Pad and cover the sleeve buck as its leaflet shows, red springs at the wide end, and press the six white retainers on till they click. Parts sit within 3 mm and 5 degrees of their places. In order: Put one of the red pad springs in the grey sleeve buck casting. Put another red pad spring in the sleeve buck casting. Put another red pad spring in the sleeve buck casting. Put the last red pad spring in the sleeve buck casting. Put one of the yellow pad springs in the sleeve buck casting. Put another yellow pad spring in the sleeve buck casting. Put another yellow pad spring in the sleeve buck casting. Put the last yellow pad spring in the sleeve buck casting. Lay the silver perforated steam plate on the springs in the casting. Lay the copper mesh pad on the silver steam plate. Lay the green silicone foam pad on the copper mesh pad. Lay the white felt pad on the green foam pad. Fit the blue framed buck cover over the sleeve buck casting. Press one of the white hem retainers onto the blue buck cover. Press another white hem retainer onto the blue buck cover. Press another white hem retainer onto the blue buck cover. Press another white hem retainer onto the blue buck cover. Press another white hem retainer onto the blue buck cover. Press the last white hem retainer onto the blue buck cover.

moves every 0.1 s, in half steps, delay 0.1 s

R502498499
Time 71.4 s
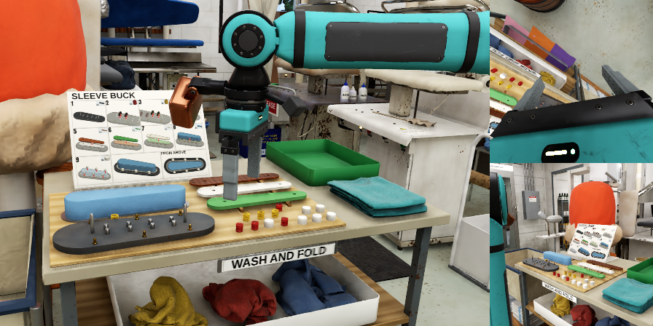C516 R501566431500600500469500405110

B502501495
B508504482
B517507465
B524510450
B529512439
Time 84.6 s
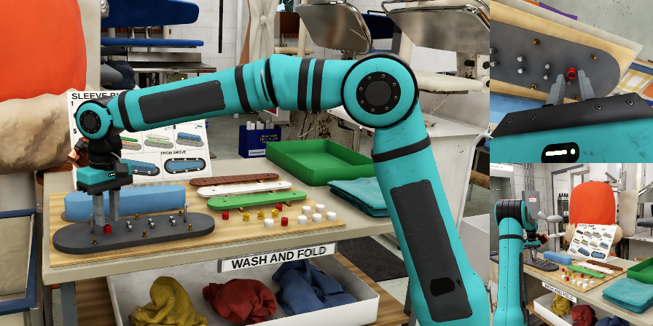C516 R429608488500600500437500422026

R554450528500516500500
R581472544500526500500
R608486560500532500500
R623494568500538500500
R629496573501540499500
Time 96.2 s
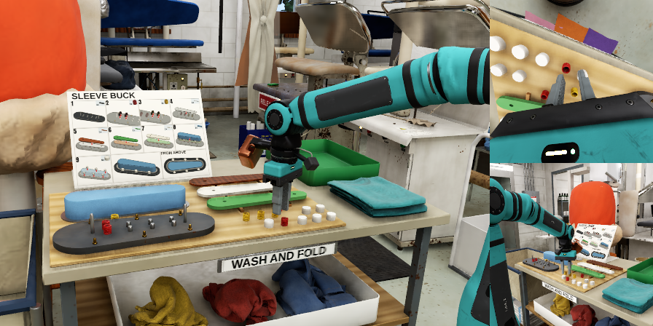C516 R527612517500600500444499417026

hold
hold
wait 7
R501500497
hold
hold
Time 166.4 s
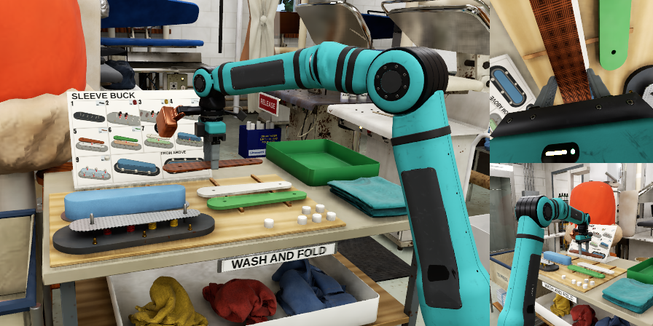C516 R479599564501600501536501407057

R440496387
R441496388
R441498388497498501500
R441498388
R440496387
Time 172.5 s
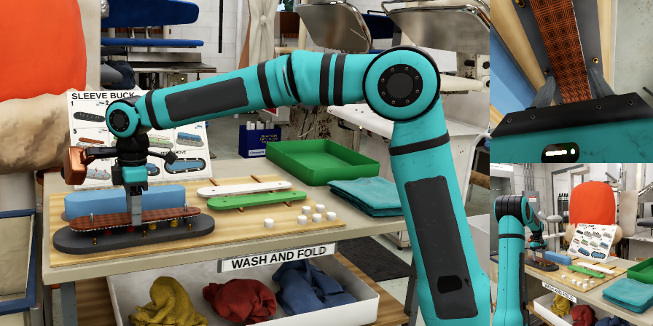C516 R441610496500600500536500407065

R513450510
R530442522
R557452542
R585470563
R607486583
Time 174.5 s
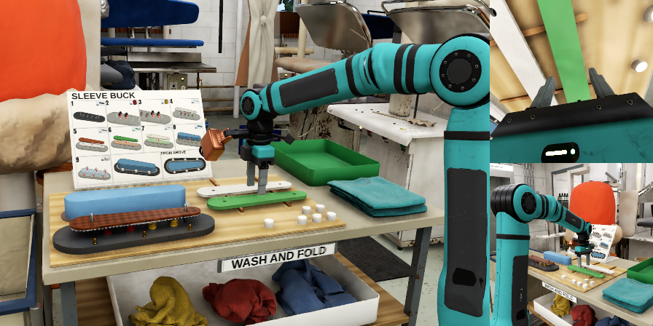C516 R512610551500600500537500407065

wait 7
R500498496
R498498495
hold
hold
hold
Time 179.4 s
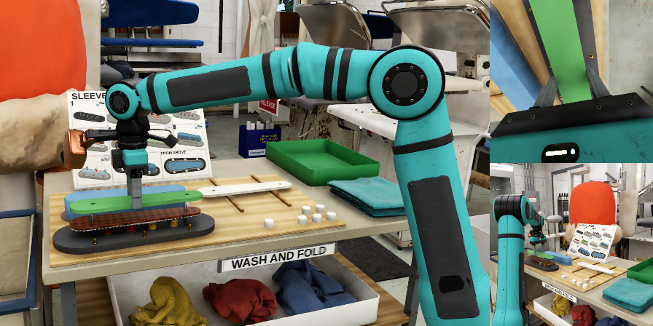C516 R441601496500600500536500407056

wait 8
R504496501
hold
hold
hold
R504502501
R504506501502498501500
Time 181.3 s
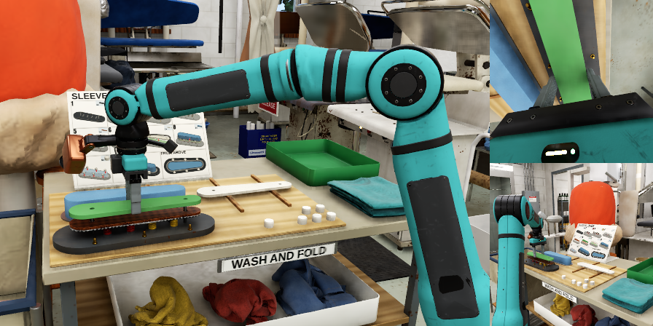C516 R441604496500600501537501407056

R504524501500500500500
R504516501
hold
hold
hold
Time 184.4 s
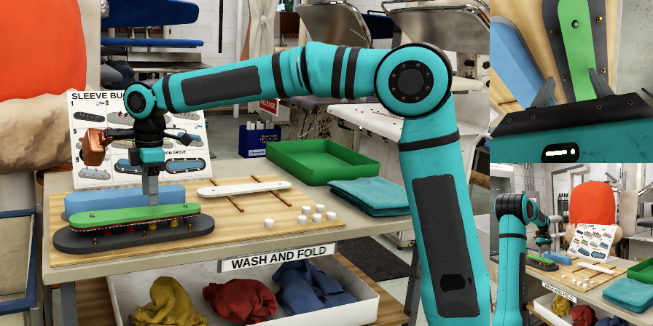C516 R451602508500600500537500407064

R605498625
R607496626
R607498626
R605500627
R605506627
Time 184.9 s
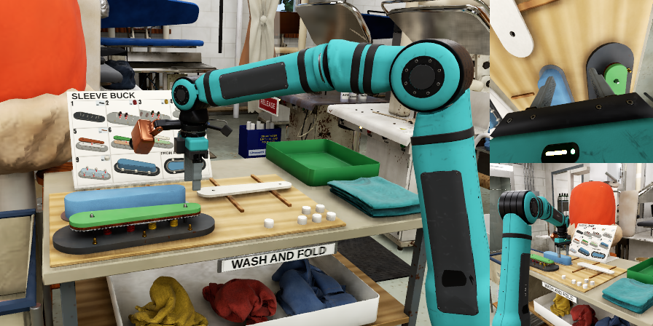C516 R473602535499600500537500407064

R605512627
R604524624
R598532618
R582536599
R563532574
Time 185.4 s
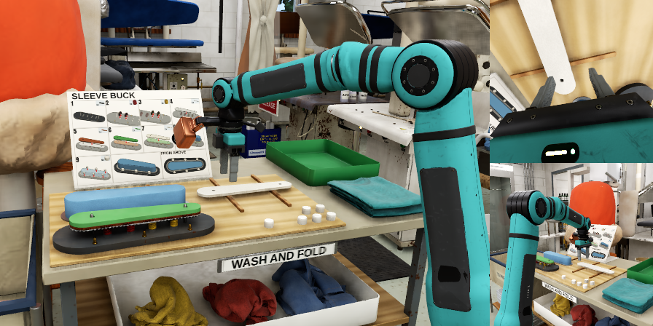C516 R495606562499600500537500407064

R541524544
R521514523
hold
R502500501
hold
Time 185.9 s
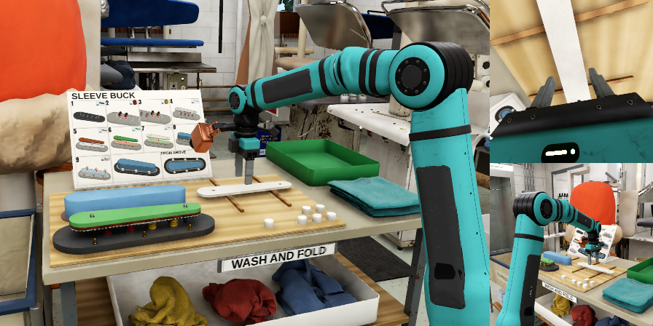C516 R504611573500600500537500407064

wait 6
R499498497
R500498496
hold
hold
hold
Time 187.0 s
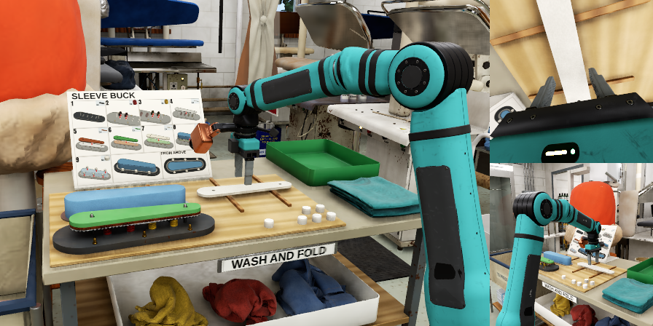C516 R503611572500600500537500407064

R499498497
R499510497
R499524497
R501536498
R501536498
R501524498
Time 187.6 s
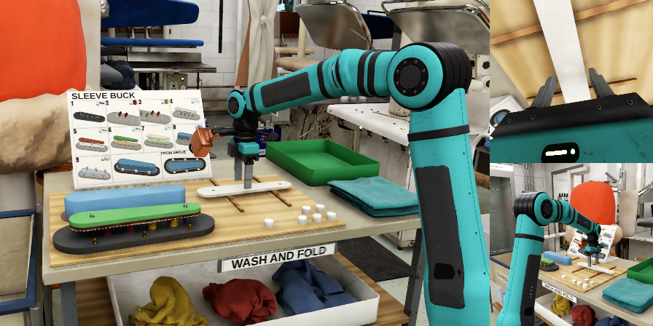C516 R503615572500600500537500407064

hold
R501502498
R501498498500500500484
hold
hold
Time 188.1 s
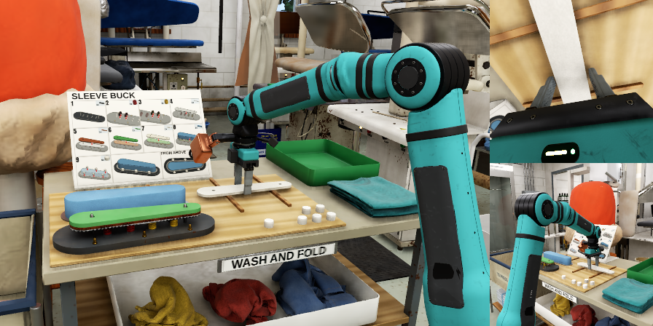C516 R503618572500600500537500407063

hold
R501496498
R501490498
R501480498
R498460495
R493440486
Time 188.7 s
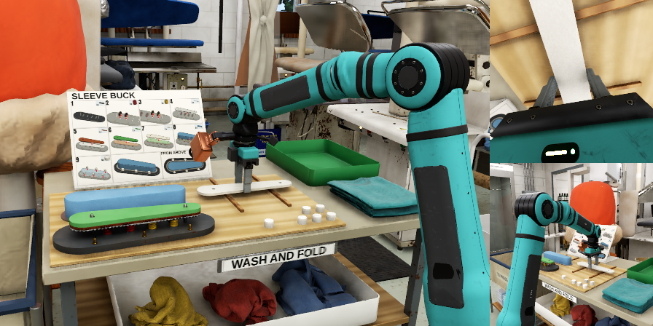C516 R503617572500600500537500407056

R477422467
R459416447
R440428424
R426444406
R417466396
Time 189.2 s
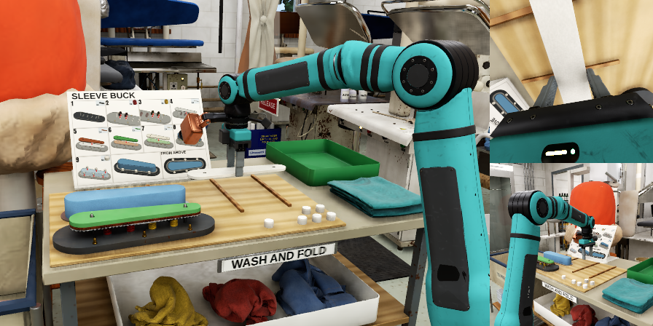C516 R495602563500600500537500407056

R414482392
R412494391
R413498391
R413498389
R413498391
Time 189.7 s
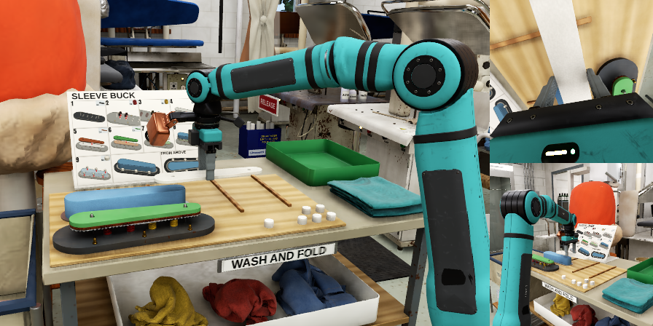C516 R477599540501600501537500407056

R413500391
R413500391
R413502391
R414504392
R416506394
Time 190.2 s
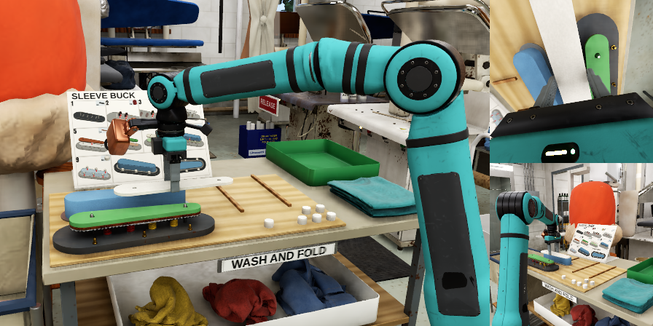C516 R456599514501600501537500407056

R420508399
R431508414
R447506433
R469504459
R487500480
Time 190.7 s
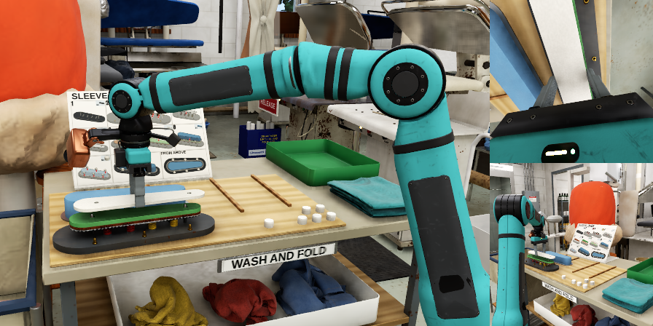C516 R442601497501600500537500407056

R496498494
hold
hold
R503498499
hold
hold
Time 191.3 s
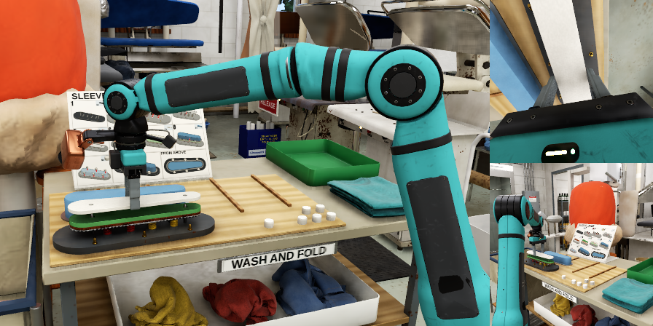C516 R441601496500600500537500407056

hold
hold
hold
R503496503
R505496504
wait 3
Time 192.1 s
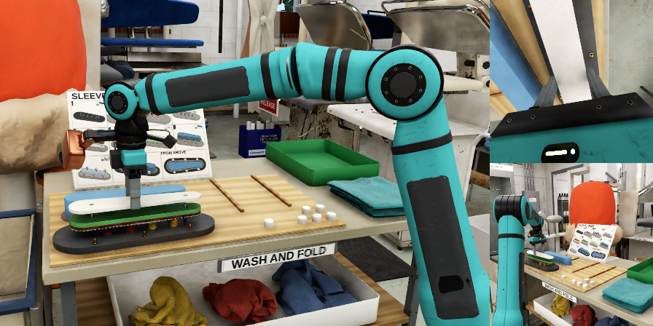C516 R441601496500600500537500407056

R502502501
R503506499
R503512499
R503516499
R502520501
R502522501
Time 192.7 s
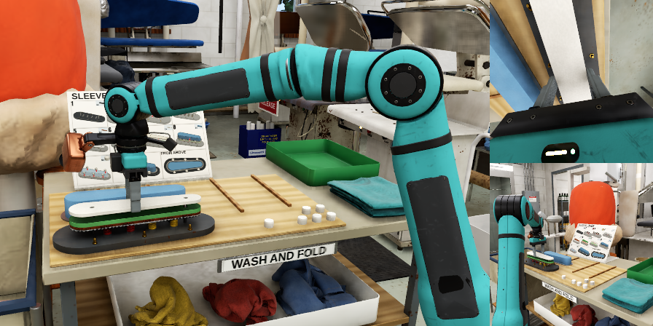C516 R441603496500600500537500407056

hold
R504506501
hold
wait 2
R502498501500500500514
R502498501500500500508
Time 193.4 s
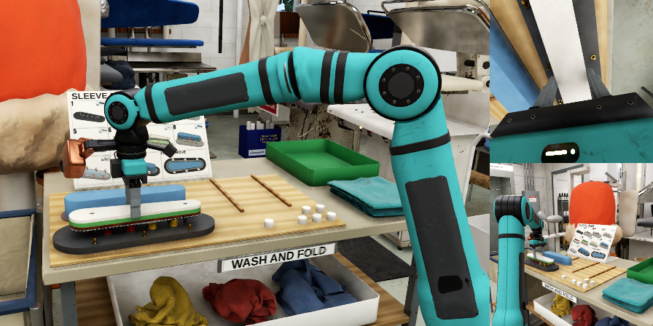C516 R441606496500600500537500407056

hold
R502494501
R503486499
R502476501
R501464503
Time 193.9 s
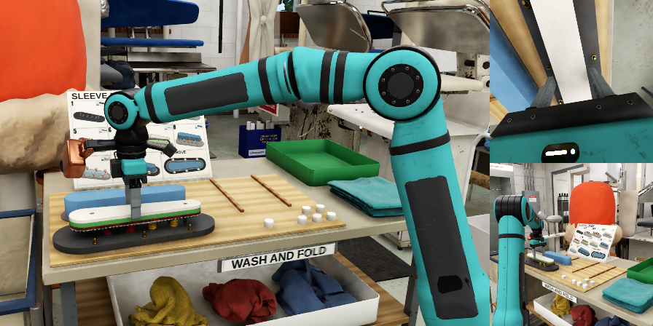C516 R441606496500600500537500407064

R497460512
R489470532
R479484558500500500514
R468496591
R458500615
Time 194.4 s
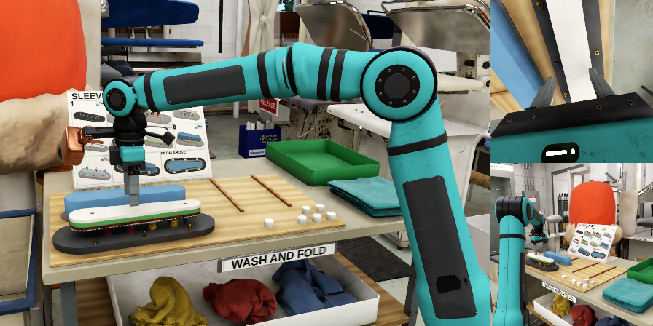C516 R439600501500600500537500407074

R454504626
R454506626
R462506605
R472506581
R484504550
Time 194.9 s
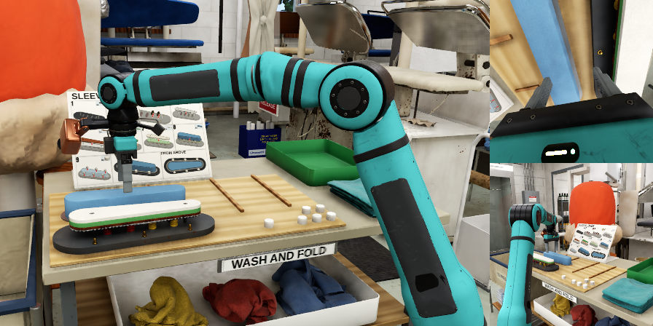C516 R429601526500600500537499407078

hold
R499498508
hold
hold
hold
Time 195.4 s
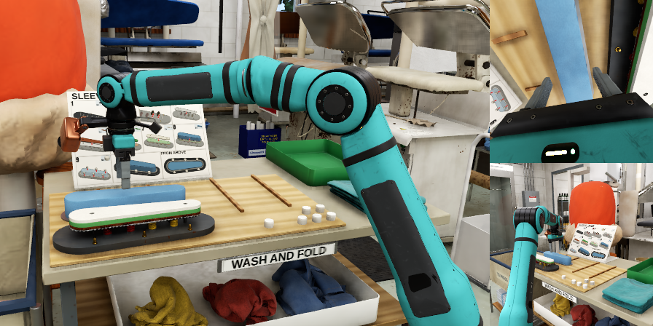C516 R427602532500600500537500407078

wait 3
R503508499
R503522499
R503544499
R503560499
R503558499
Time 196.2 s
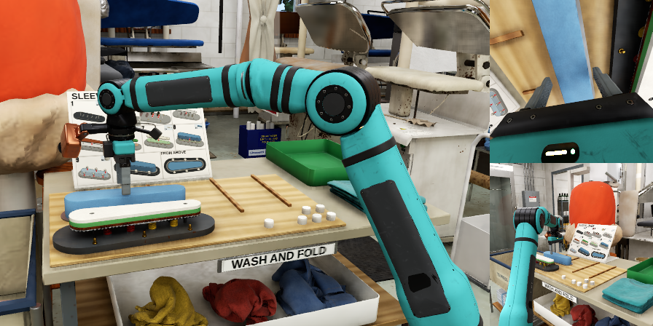C516 R427607532500600500537500407078

R503544499
R502522501
hold
hold
R503496499499500502481
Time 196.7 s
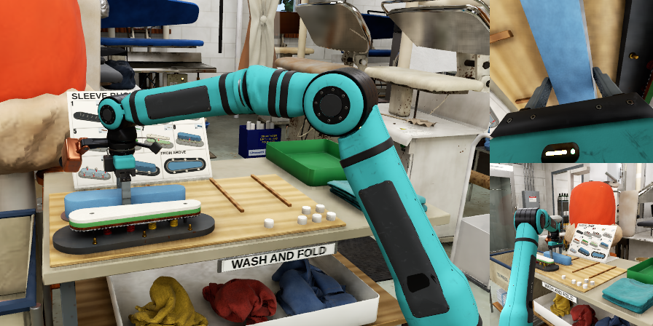C516 R427615532500600500537500407078

hold
hold
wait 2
R502490501
R502480501500500500490
R503458497
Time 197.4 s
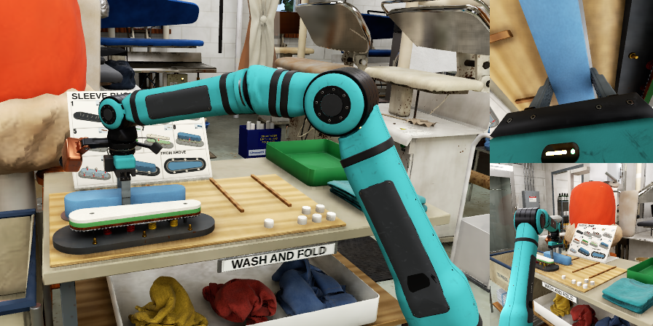C516 R427615532500600500537500407067

R506436490
R512418475
R520412456
R529418432
R537428412
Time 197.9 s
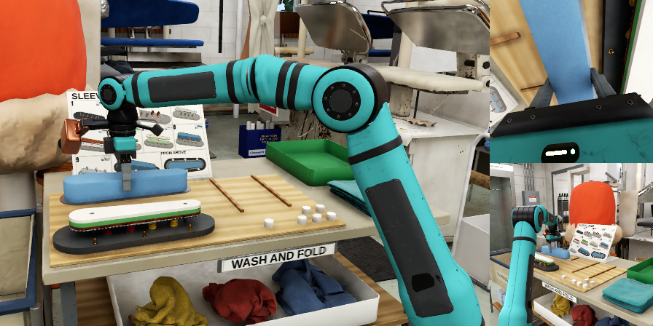C516 R429601527500600500537500407067

R543452397
R546474389
R545496393
R540506404
R531510426
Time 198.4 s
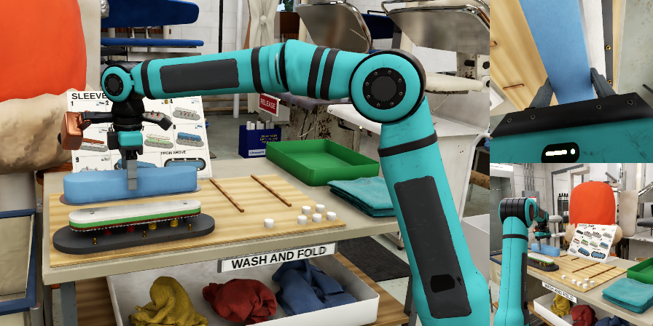C516 R438594505500600500537500407067

R523510449
R514506471
R508502486
R504498495
hold
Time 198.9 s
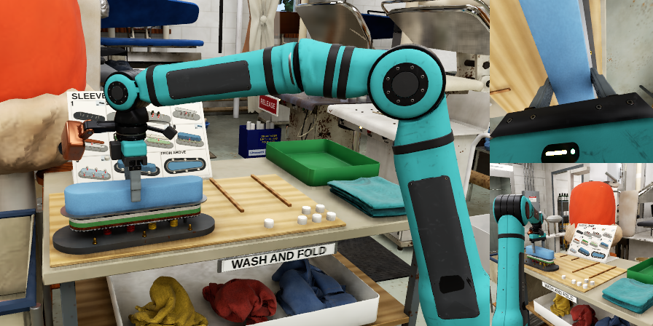C516 R441596496500600500537500407067

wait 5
R503498499
R503502499
R503506499
R503510499
R503516499
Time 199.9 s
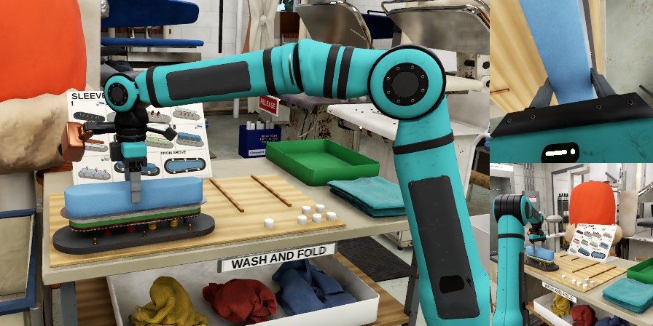C516 R441597496500600500537500407067

R503520499
R504522501
R502522501
R504524501
R502524501
